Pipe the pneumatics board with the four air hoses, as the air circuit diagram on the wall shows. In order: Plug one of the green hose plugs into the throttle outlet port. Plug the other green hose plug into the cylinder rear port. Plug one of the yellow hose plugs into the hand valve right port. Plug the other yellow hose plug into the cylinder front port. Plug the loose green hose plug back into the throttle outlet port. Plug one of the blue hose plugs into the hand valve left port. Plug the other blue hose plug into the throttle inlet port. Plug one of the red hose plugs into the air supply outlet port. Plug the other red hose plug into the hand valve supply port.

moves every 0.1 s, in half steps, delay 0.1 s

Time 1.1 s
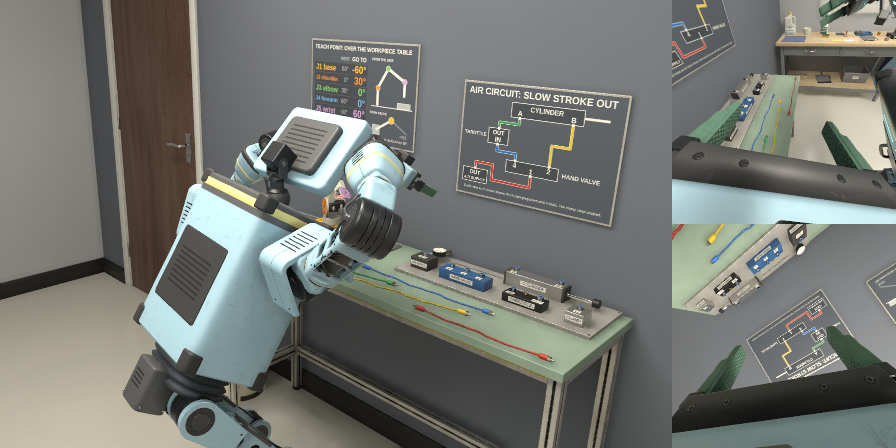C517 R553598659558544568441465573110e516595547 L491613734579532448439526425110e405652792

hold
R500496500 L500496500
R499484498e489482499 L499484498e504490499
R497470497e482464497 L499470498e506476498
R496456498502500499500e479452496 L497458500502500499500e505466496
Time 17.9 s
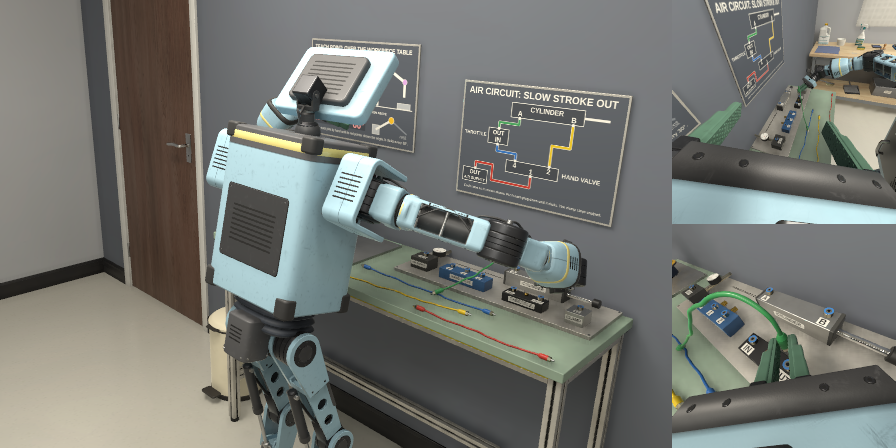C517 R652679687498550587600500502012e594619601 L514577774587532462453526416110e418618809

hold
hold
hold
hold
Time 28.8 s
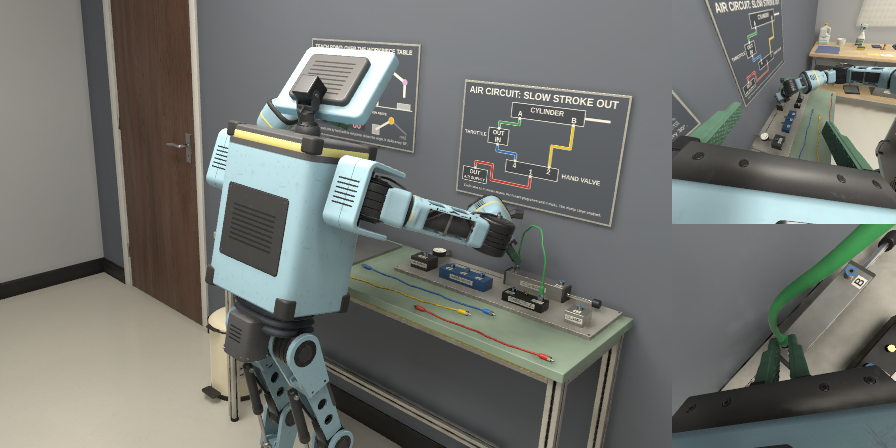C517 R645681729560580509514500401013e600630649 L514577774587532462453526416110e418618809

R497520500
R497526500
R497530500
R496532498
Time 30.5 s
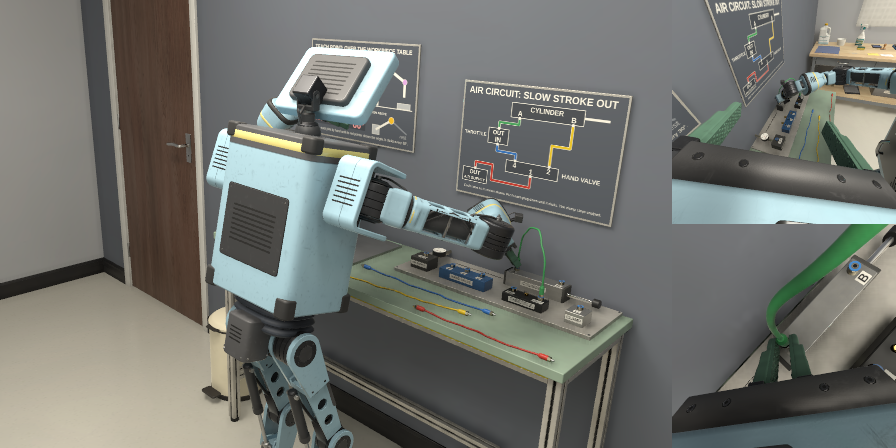C517 R645683729560580509515500401022e600632649 L514577774587532462453526416110e418618809

hold
R493492501
R479472496
R461460496506504508500e507482484
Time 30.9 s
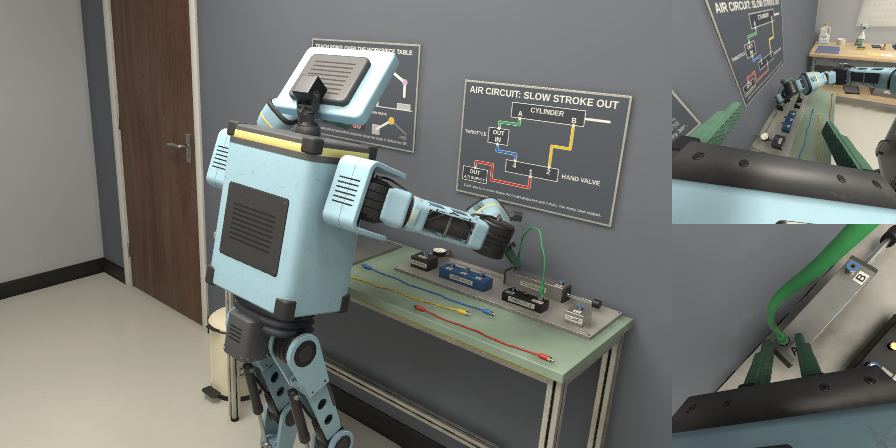C517 R644682728560580509515500401030e600631648 L515577775587532462453526416110e418618809

R443462500519510523500e507484476
R421476505528514534500
R394488512531514542500
R375498514529512541500
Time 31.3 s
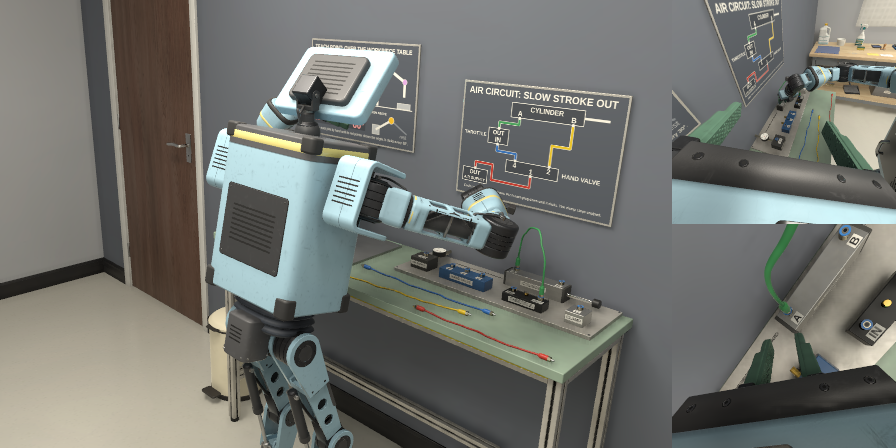C517 R629674729546587518505518402030e601629644 L514577774587532461453526416110e418618809

R371502515524510539500e494520487
R369506517520508538500e492522494
R370508518518506534500e488528502
R370512518515504534500e486534509
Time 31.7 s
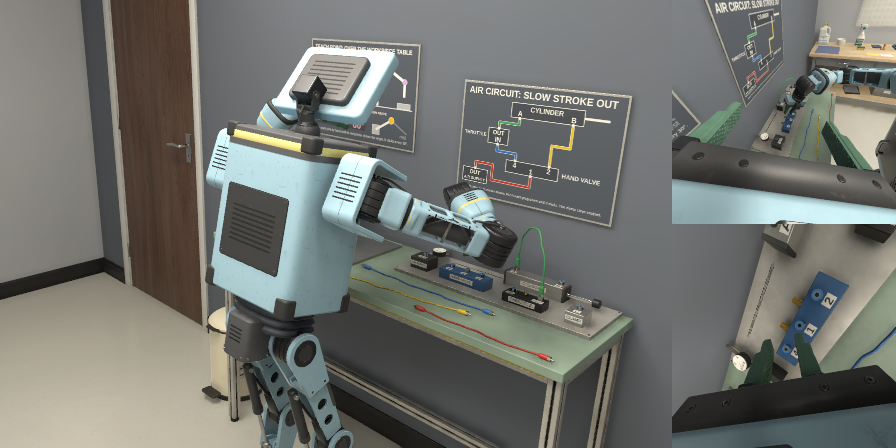C517 R601675733522592532491535407030e600634640 L514577774587532461453526416110e418618809

R370512518514504535500e486536514
R369512517511504535500e482538520
R372510517508504535500e479540522
R372514517506504536500e473544524
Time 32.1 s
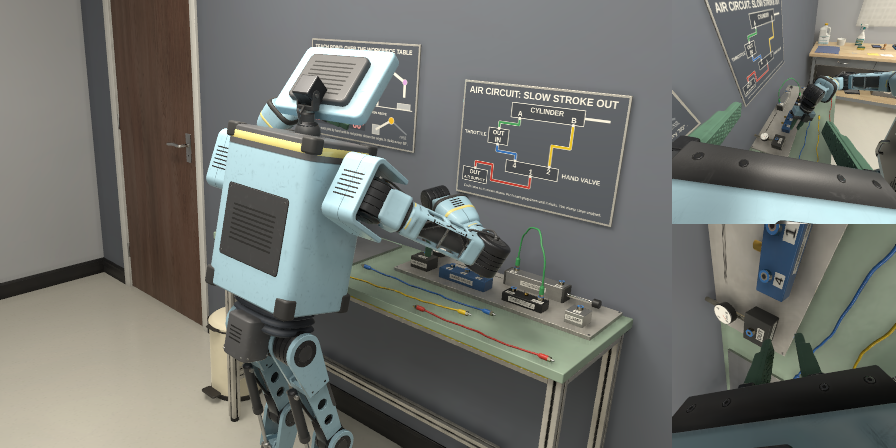C517 R572677738500591541477540411030e596642643 L514577774587532462453526416110e418618809

R371516515505504537500e469548525
R373514516506506539500e466550525
R373516516503506542500
R373518516501506546500
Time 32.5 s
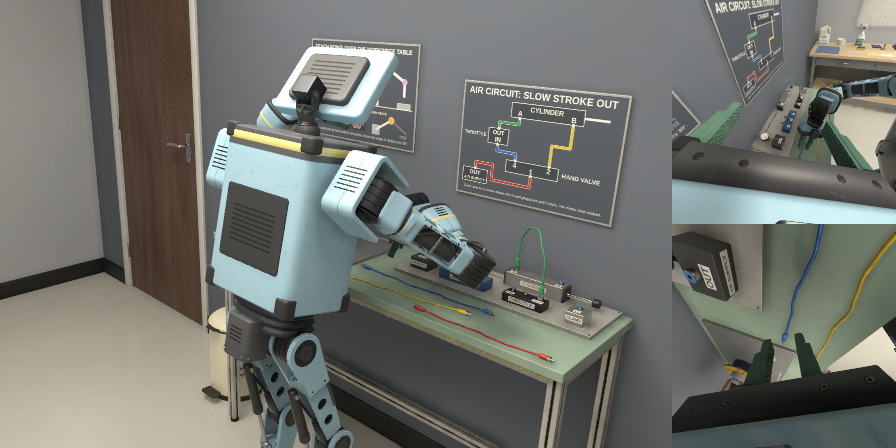C517 R544680741476586545462535414030e590652649 L514578775587532462453526416110e418618808

R375518517501508548500
R382520517497510554500
R393520518496512558500
R422520515495512551500e449546488
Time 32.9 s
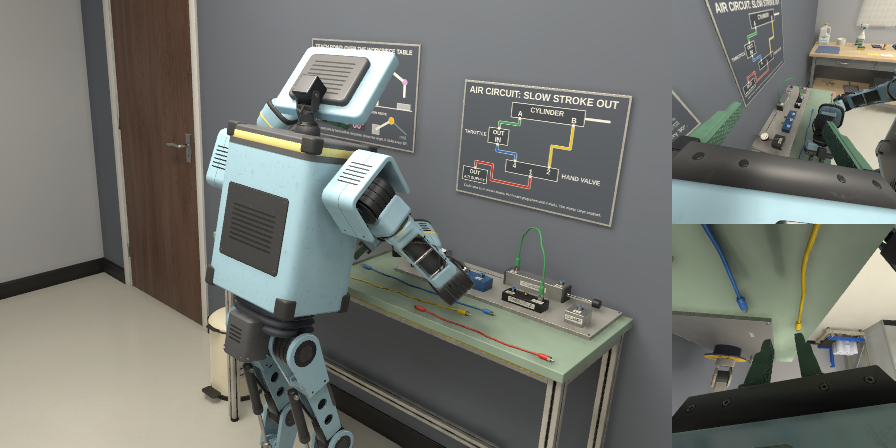C517 R517685745449572547446516417030e578666653 L514577774587532462453526416110e418618809

R452520511496510537500e465530485
R475514507498506523500
hold
R498502501501502502500
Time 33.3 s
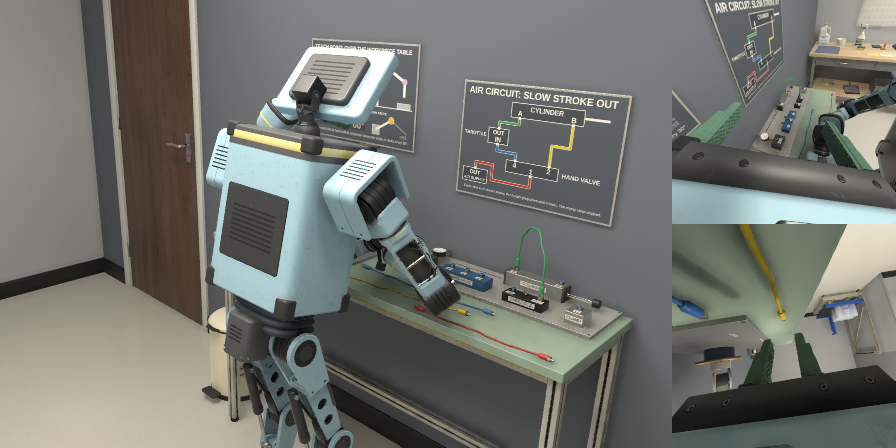C517 R507689748436559549439500421030e569673651 L514577774587532462453526416110e418618809

hold
R500502500500500500500
hold
hold
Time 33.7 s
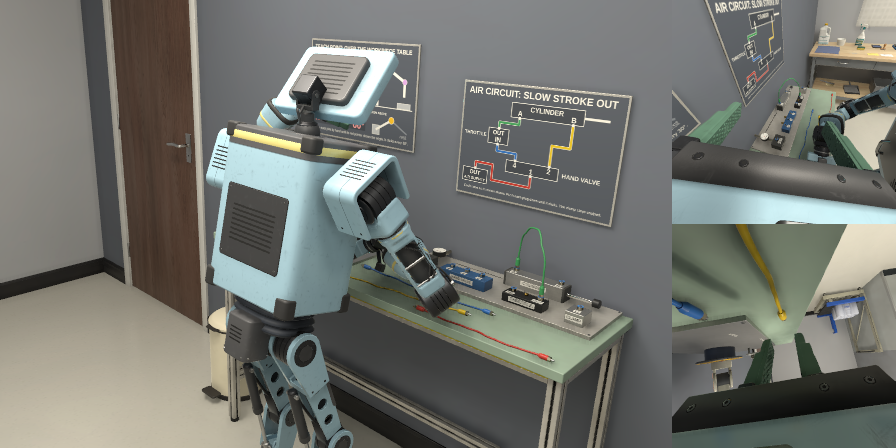C517 R507689748436559550438500421030e568674651 L514577774587532462453526416110e418618809

R488512507500500500492
R477524516499500498500
R472532520
R471536521497502497500
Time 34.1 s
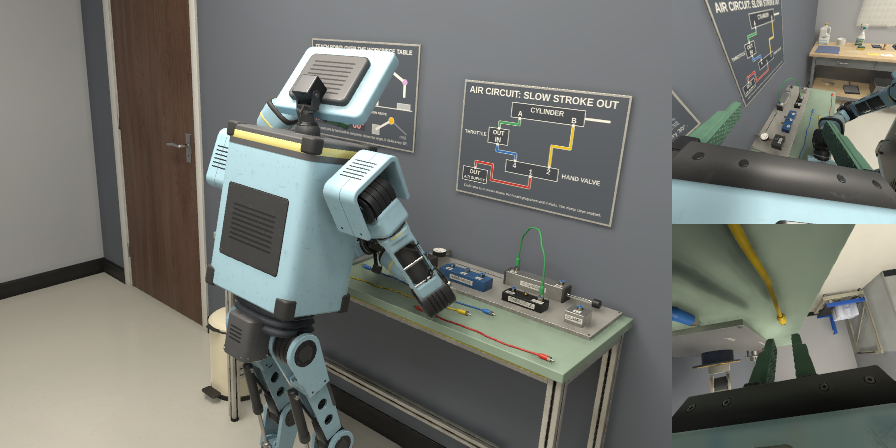C517 R503692750437559550438500421022e566675652 L514577774587532462453526416110e418618809

R472536520
R478530518
R486524511
R491516508
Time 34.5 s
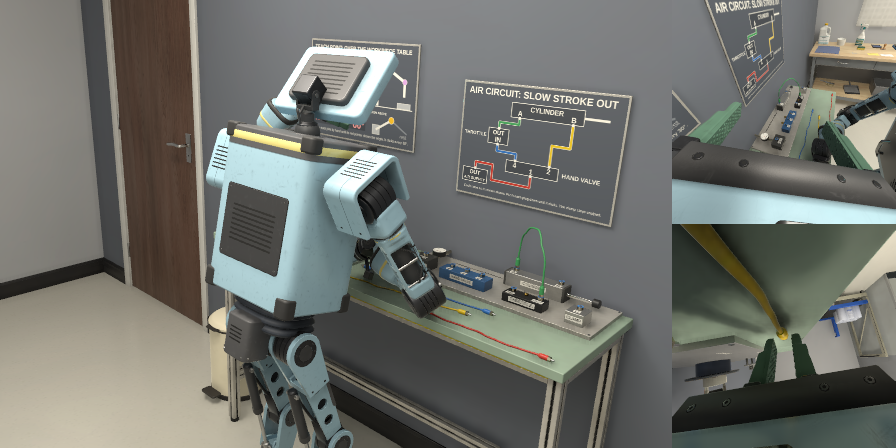C517 R498700754437560549438500422022e560677656 L514577774587532462453526416110e418618809

R494510505
hold
hold
hold
R500500500500500500478
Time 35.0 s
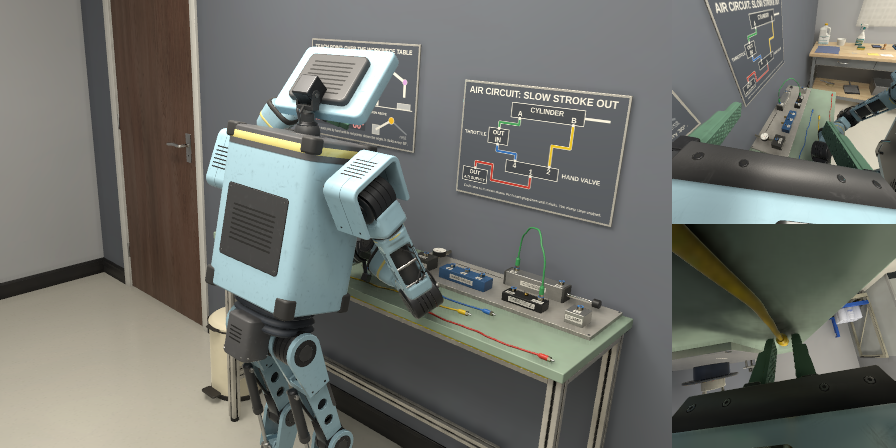C517 R497701755438560549438500422022e559678657 L514577774587532462453526416110e418618809

hold
hold
hold
R507488496500500497500
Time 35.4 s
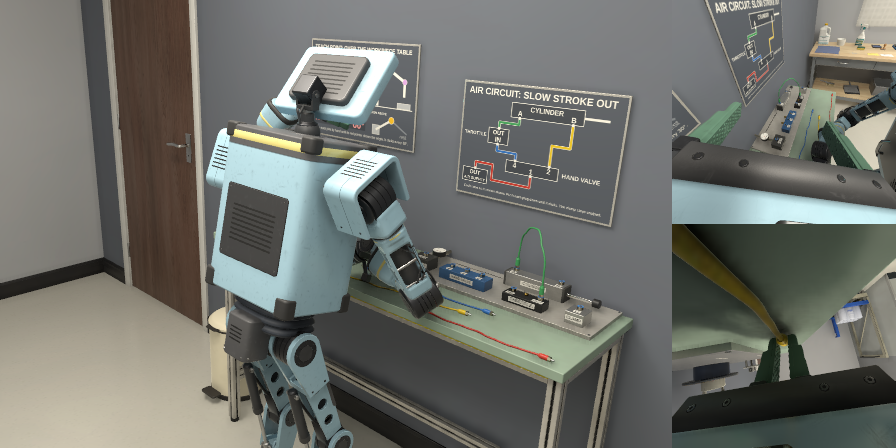C517 R497702755438560549438500422012e559678657 L514577774587532462453526416110e418618809

R518464490499500493500
R539444478499498483500e544474503
R566438461497494468500e567456502
R588444449497492458500e576448498
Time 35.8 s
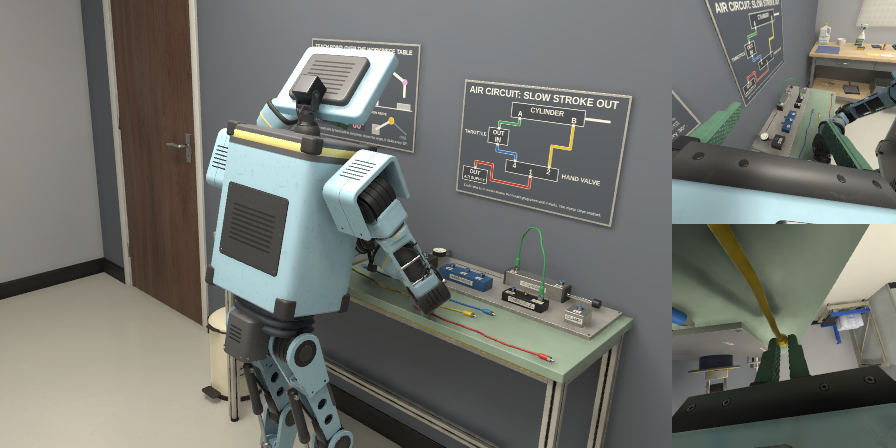C517 R503693751443567549439506421012e564675657 L514577775587532461453526416110e418618809

R598454446496494457500e572444487
R602464445493496459500e568444478
R609468444494496461500e564442468
R613478449491498464500e558444460
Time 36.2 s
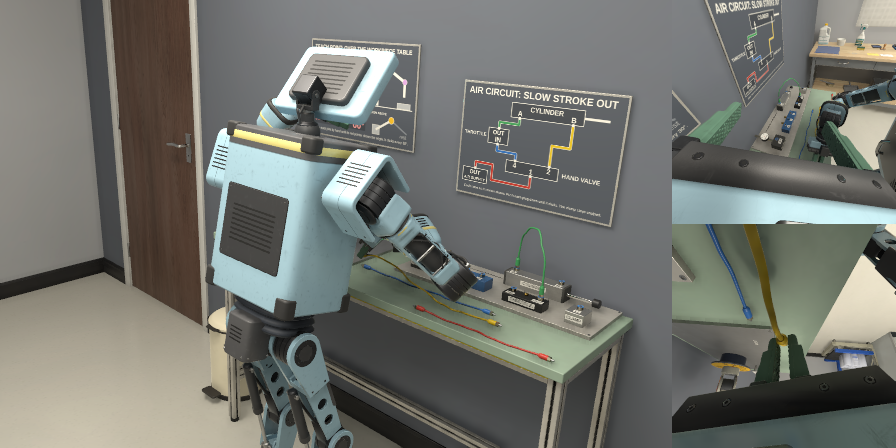C517 R525682740465583544446521418012e579663654 L514577774587532461453526416110e418618809

R616482452489498465500e551442458
R619484457489498465500e545442458
R621488458488500466500e538448458
R625488463485500466500e532450463
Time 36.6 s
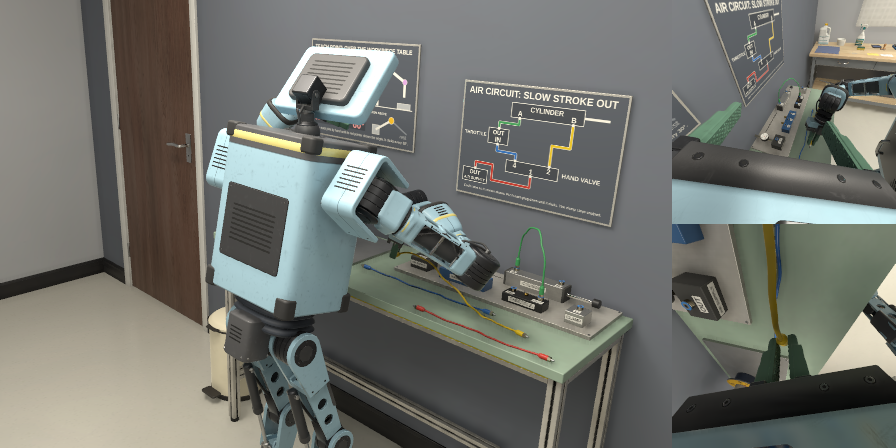C517 R551678729488592538454528416012e591651645 L514578774587532461453526416110e418618808

R624492468483500467500e526452471
R625494473481500467500e523456481
R627496479478500464500e518462493
R629498485474498462500e515466509
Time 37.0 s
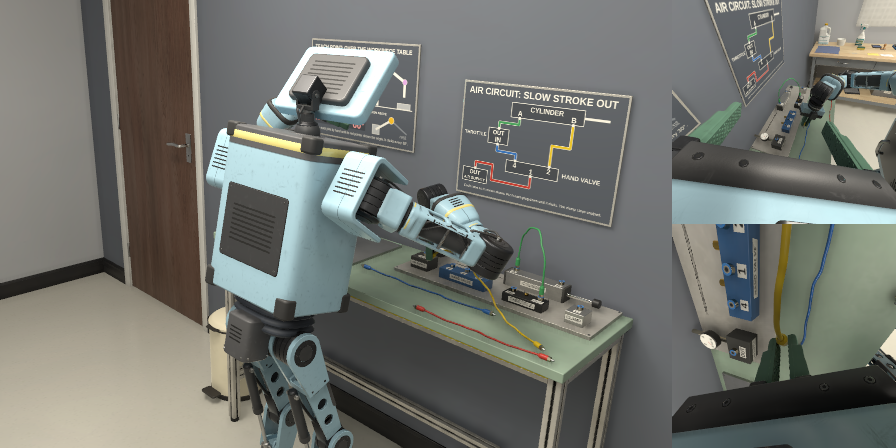C517 R579676722511596525462527412012e597641638 L514578774587532462453526416110e418618809

R630500492470498460500e513468525
R622504498463498458500
R609504504458494455500
R583508507461492459500
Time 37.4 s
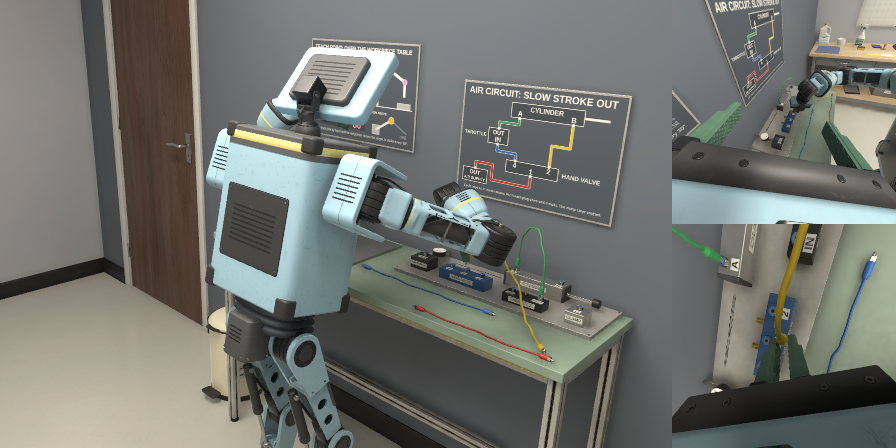C517 R606676720539592501470514405012e600634643 L515577774587532462453526416110e418618809

R551512505470494470500
R525512503482496481500
R508508504
R501504502
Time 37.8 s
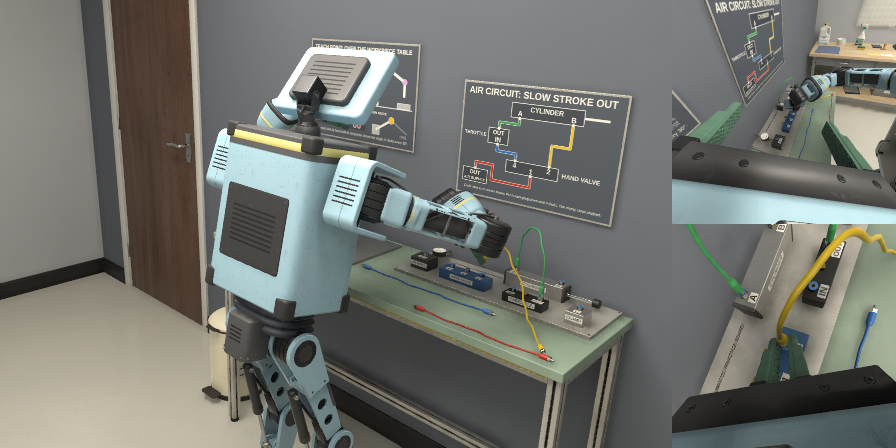C517 R616678720556582486476500403012e599632652 L514577775587532462453526416110e418618809

R498502501500500500500
hold
hold
hold
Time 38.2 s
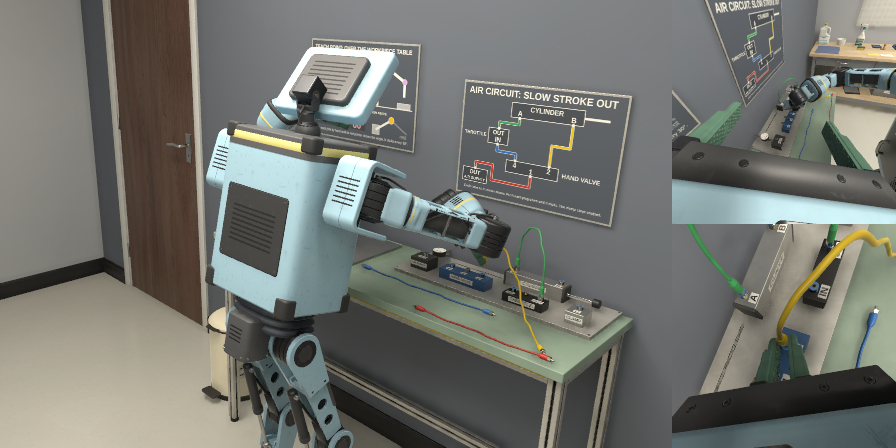C517 R616679720556581486476500403012e599633653 L514577774587532462453526416110e418618809

hold
hold
hold
hold
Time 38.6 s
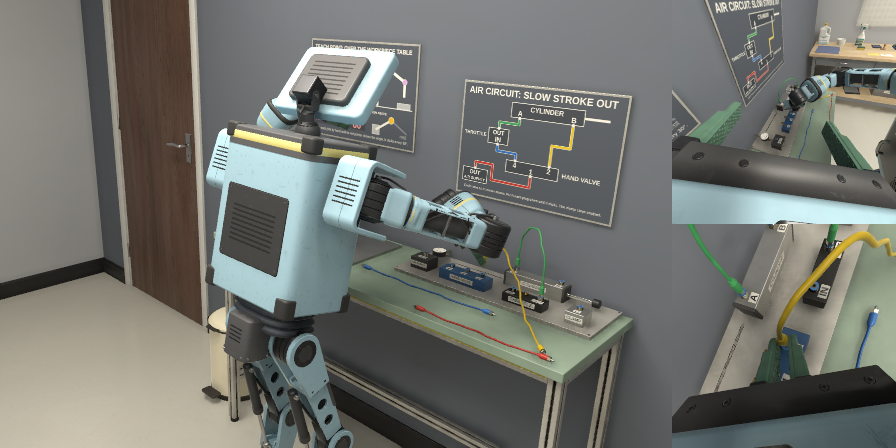C517 R616679720556581486476500403012e599633653 L514577774587532462453526416110e418618809

hold
hold
hold
hold
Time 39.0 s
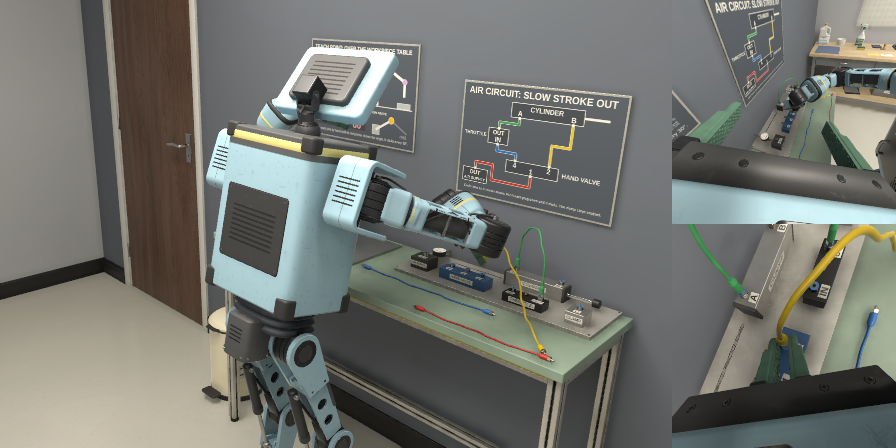C517 R616679720556581486476500403012e599633653 L514577774587532462453526416110e418618809

hold
hold
hold
hold
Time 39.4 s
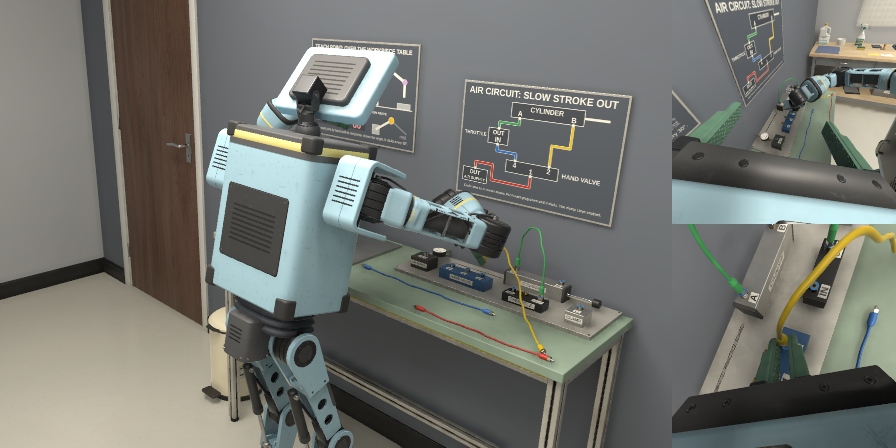C517 R616679720556581486476500403012e599633653 L514577774587532462453526416110e418618809

hold
hold
hold
hold
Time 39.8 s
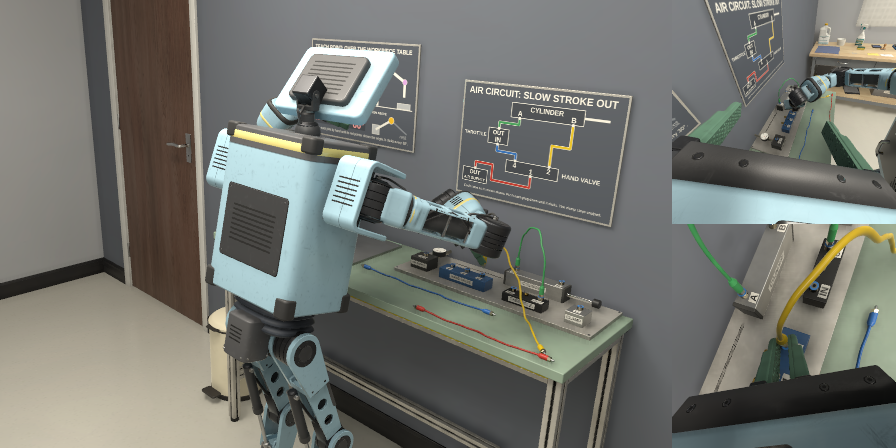C517 R616679720556581486476500403012e599633653 L514577774587532462453526416110e418618809

hold
hold
hold
hold
hold
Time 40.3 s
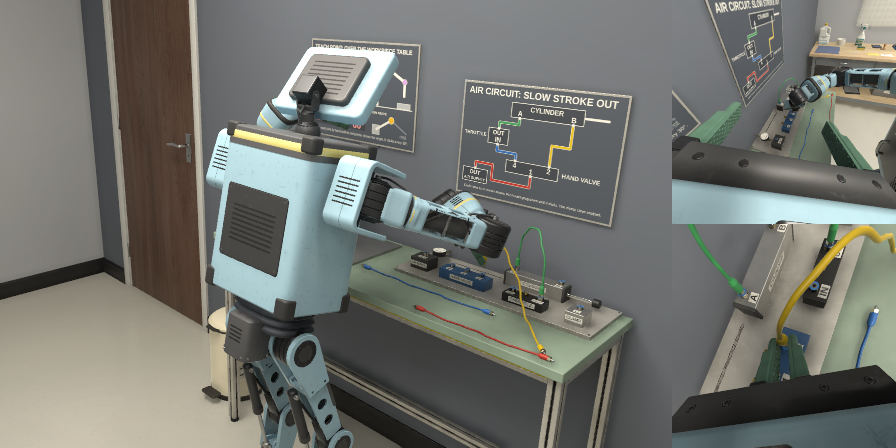C517 R616679720556581486476500403012e599633653 L514577774587532462453526416110e418618809

hold
hold
hold
hold
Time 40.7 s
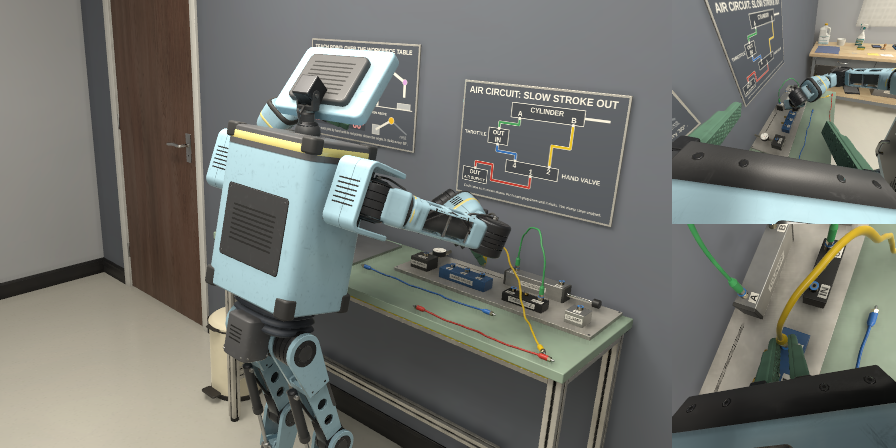C517 R616679720556581486476500403012e599633653 L514577774587532462453526416110e418618809

hold
hold
hold
hold
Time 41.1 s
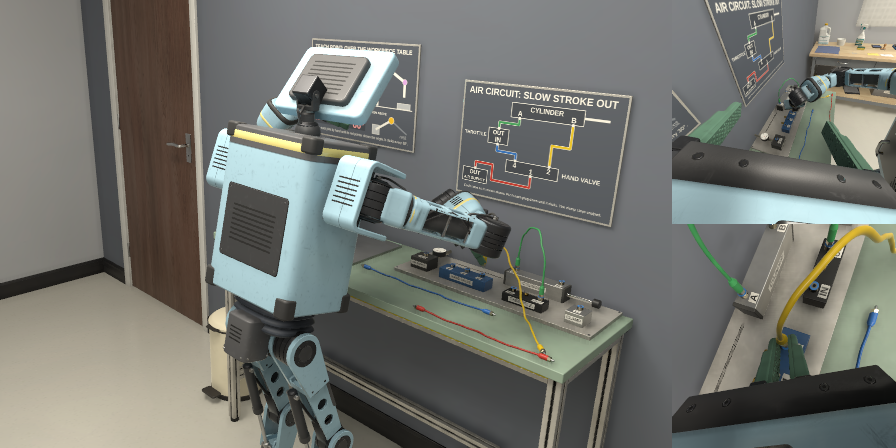C517 R616679720556581486476500403012e599633653 L514577774587532462453526416110e418618809

hold
R500502500
R498508501499500496500
R497514503
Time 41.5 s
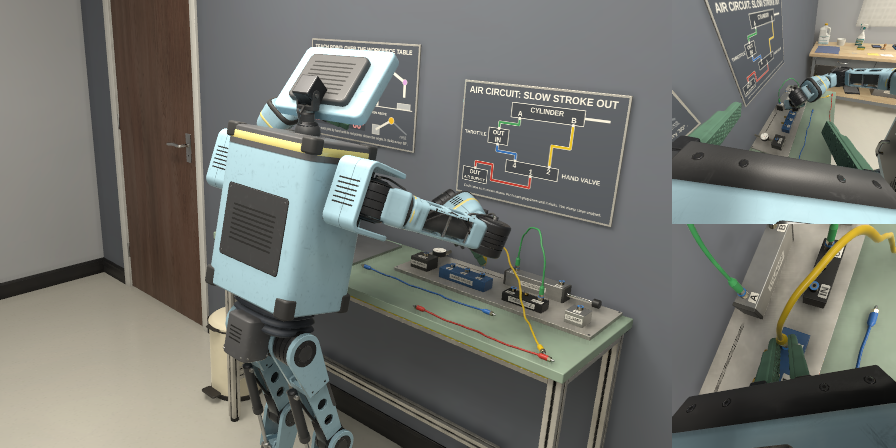C517 R616679720557581486476500403012e599633653 L514577774587532462453526416110e418618809

R497514503
R498512501499500498500
R500512500
R500512500
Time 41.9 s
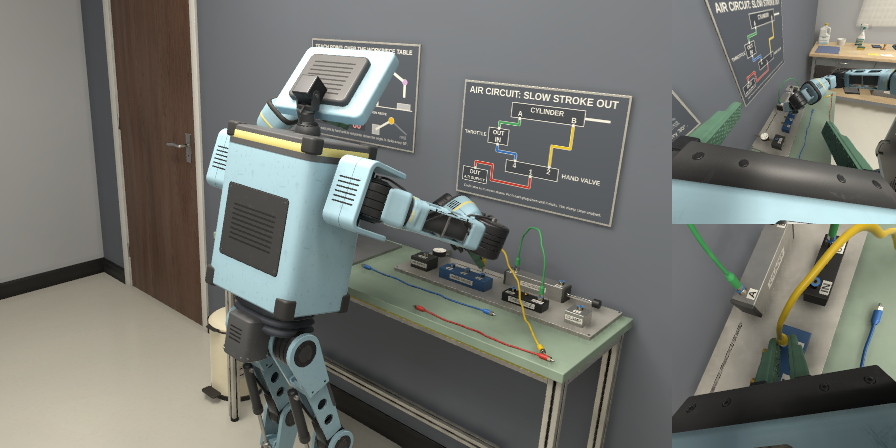C517 R616682721558580485476500403012e598634654 L514577774587532462453526416110e418618809

R500512500
R500512500
R500518500
R497524500e497504500
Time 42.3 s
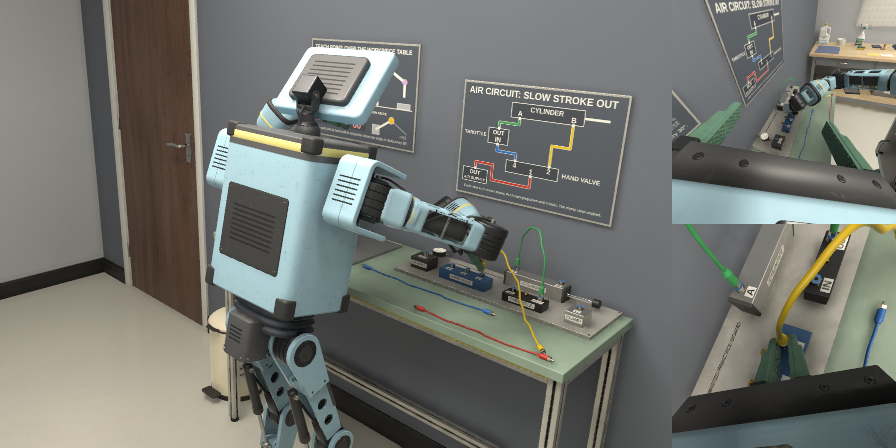C517 R616684721559579485476500403012e598635654 L514577774587532462453526416110e418618809

R497528500e497504500
R497530500
hold
hold
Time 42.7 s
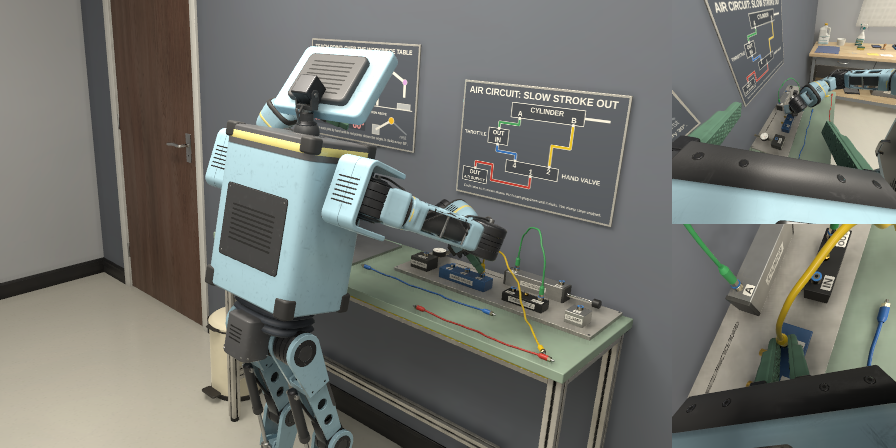C517 R616686721560578485475500403012e597635655 L514578774587532461453526416110e418618808

R497514500
R500506500
R500500500
R500496500
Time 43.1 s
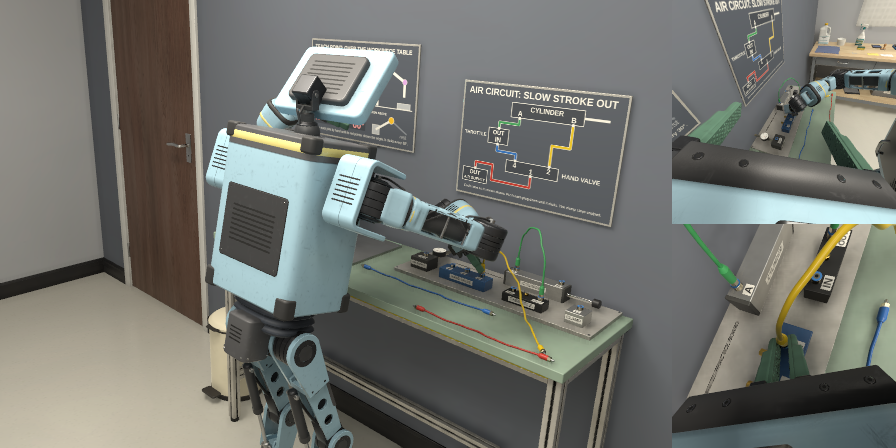C517 R616686721559579485475500403012e597635654 L515578775587532462453526416110e418618808

hold
hold
hold
hold
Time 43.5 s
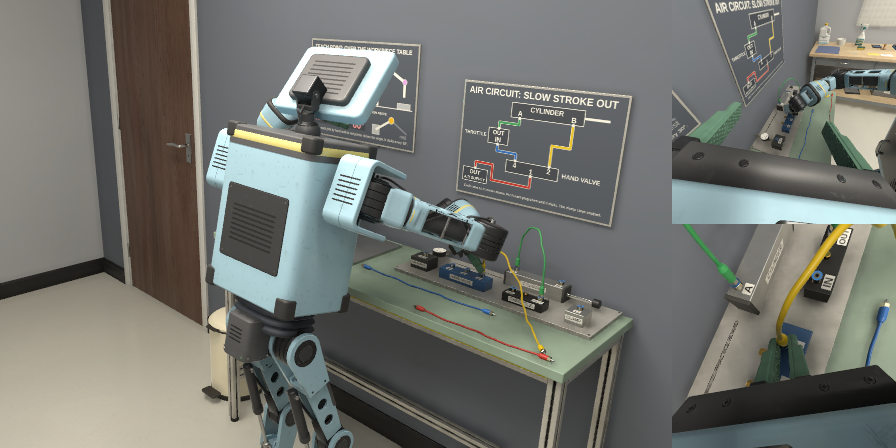C517 R616686721558580485476500403012e598635654 L514577774587532462453526416110e418618809

hold
R497504500
R497512500
R497518500
R496522501
R496524501
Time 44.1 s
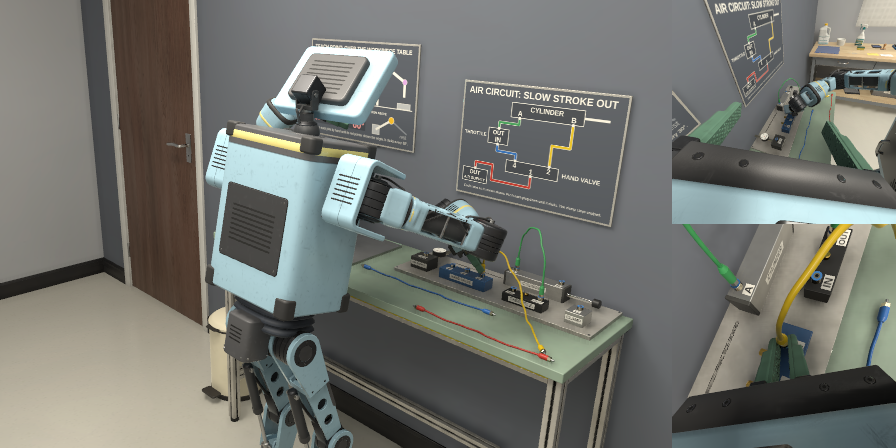C517 R616686721559579485475500403012e597636654 L514577774587532462453526416110e418618808

R497522500
R497516500
R497510500
R499506498
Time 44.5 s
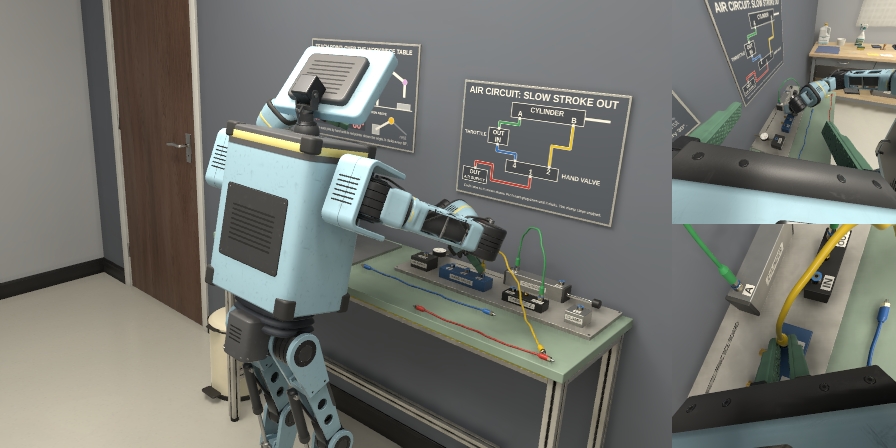C517 R616686721560579485475500403012e597636654 L514578774587532461453526416110e418618808

R500504500
hold
hold
hold
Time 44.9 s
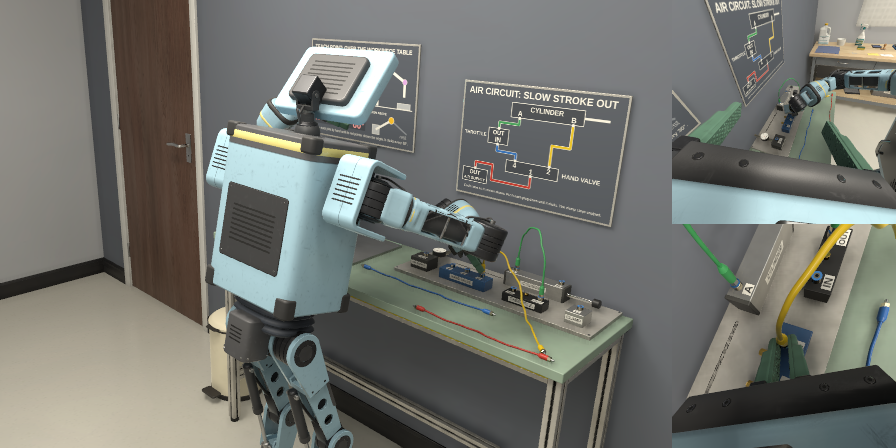C517 R616686721559580485476500403012e597636654 L514577774587532462453526416110e418618809

hold
R497502500501500502518
hold
R500502500
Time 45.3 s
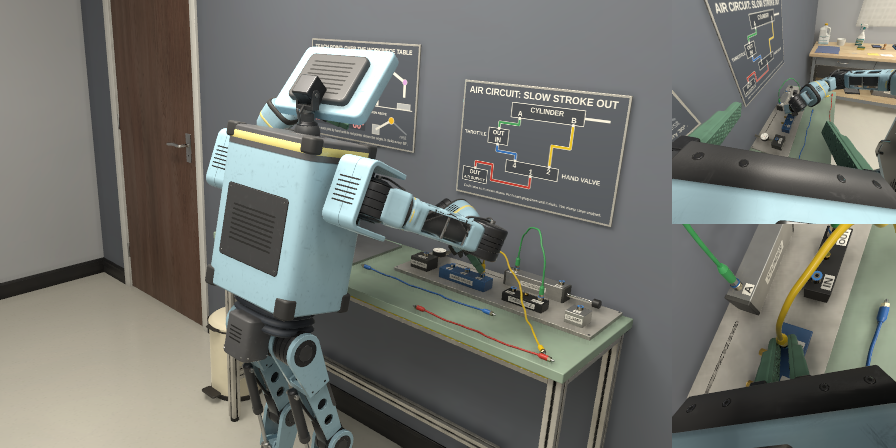C517 R616686721558580485476500403016e597636654 L514577774587532462453526416110e418618809

hold
R493492501
R478472505
R473460502494488502500
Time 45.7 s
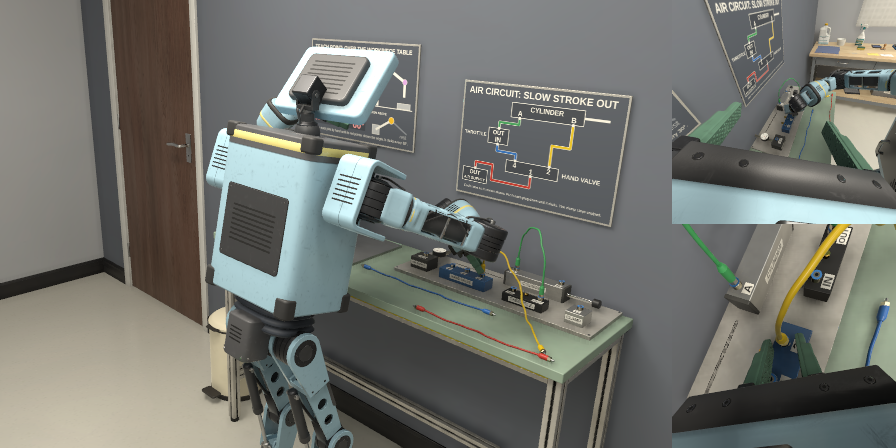C517 R615685721558580486476500403030e597636654 L514577774587532462453526416110e418618809

R475462492487470506500e512472490
R489472470479458509500e518466465
R506482444473452514500e519466435
R520494417467450517500e517466411
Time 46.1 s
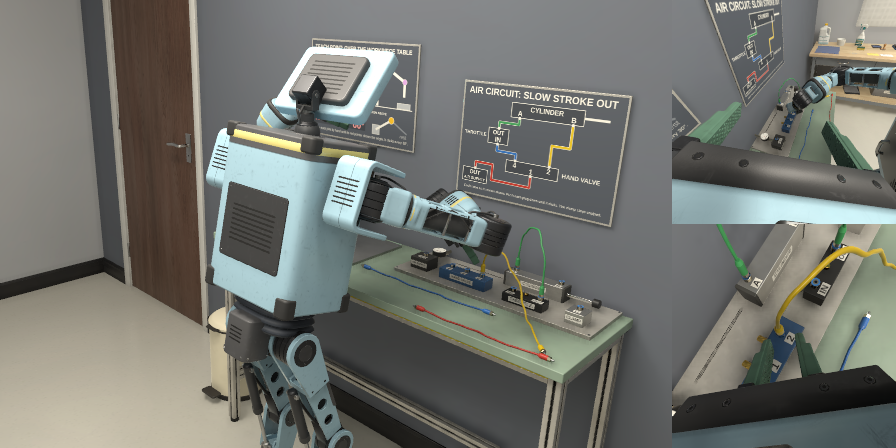C517 R611677719557581490495491401030e600630651 L514577775587532461453526416110e418618809

R529500399467450517500e512466395
R534504387467452519500e503464387
R539506383465456524500e493464390
R540508382463460525500e486466401
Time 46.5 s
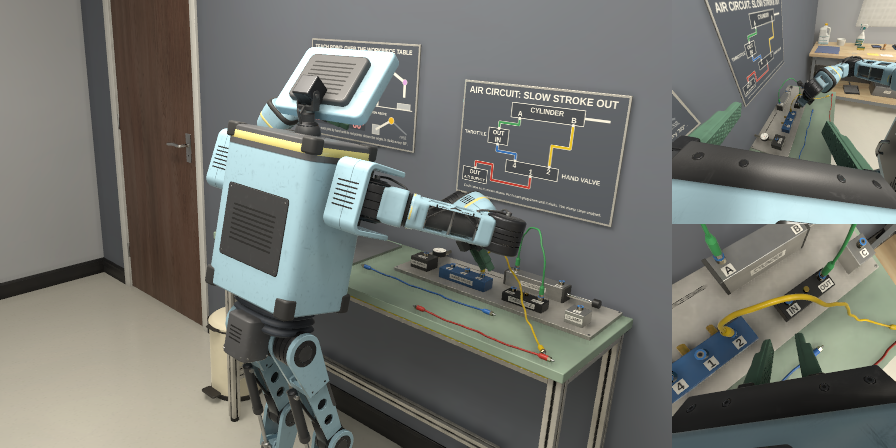C517 R616676698549586489534469411030e602623628 L514578775587532461453526416110e418618809

R540512382463460525500
R540512385463460528500
R541510389463462530500
R538512394463462533500
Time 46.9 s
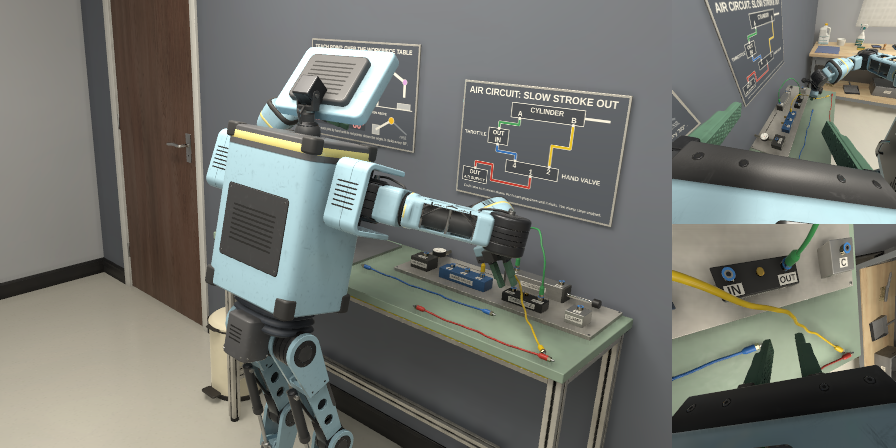C517 R625678671536591478566459437030e598616608 L514577774587532461453526416110e418618809

R531514402464462535500
R527514410465462536500
R525514423466464538500
R521516431466464538500
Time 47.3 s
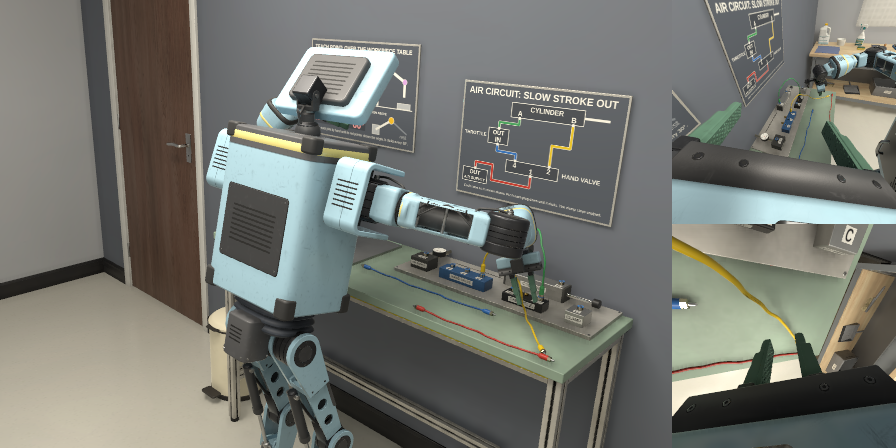C517 R632681649519590461590468470030e595614601 L514577774587532462453526416110e418618809

R516518443468462539500
R511518457471468534500
R507518474481476524500
R503514485489486514500
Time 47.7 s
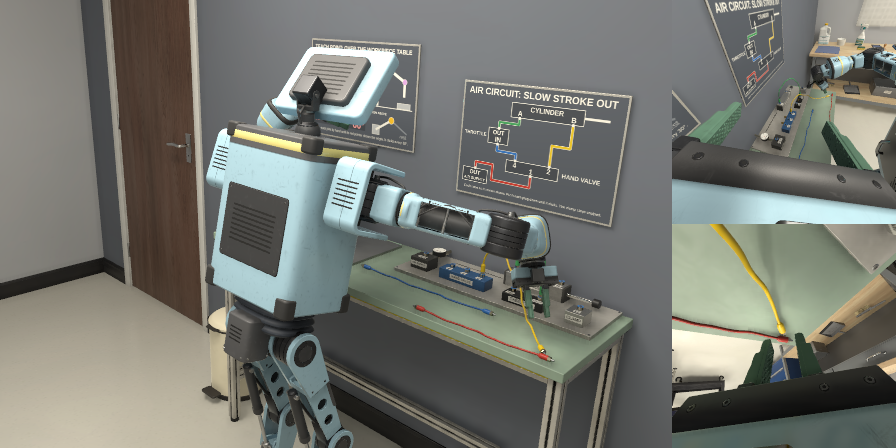C517 R635685636506583444600493500030e596616603 L514577774587532462453526416110e418618809

R499506493495494507500
R500502500
hold
hold
hold
